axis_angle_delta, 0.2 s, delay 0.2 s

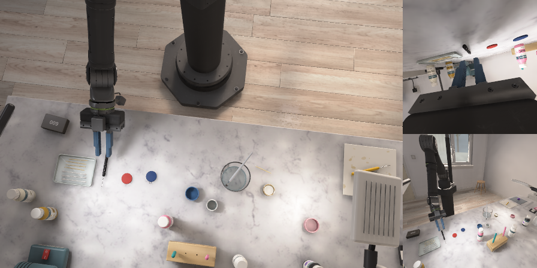R 593 306 43, 58 61 -55, -72 69 0, 20. Camera 471 629 1007, -13 -19 -97, -79 61 -2

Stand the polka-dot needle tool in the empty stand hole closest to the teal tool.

position: 0.7 0.7 -2.5
